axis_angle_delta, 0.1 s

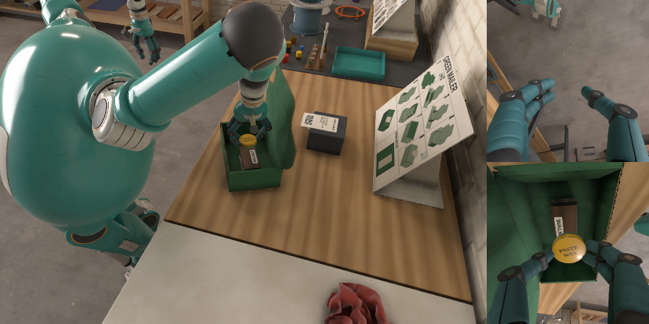R 365 -210 111, 8 16 -98, -90 44 0, 44, tips 0 -29 145, 12 34 146, -12 30 146. L 293 341 144, 0 0 -100, -33 94 0, 40, tips 0 29 146, 12 -28 147, -12 -28 146. Base. Camera -82 -819 742, 41 59 -70, 82 -57 1

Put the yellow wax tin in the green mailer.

right position: 1.8 3.6 -0.6; rotation: 0.80 -0.56 0.22 0.6; gripper: 2.9; thumb: 0.0 0.9 -0.2; index: 0.0 -0.6 -0.1; middle: 0.0 -0.9 -0.2
left position: 0.0 0.0 0.0; rotation: -0.96 0.22 0.18 0.1; gripper: 4.0; thumb: 0.0 0.0 0.0; index: 0.0 0.0 0.0; middle: 0.0 0.0 0.0
base: 0.0 0.0 0.0
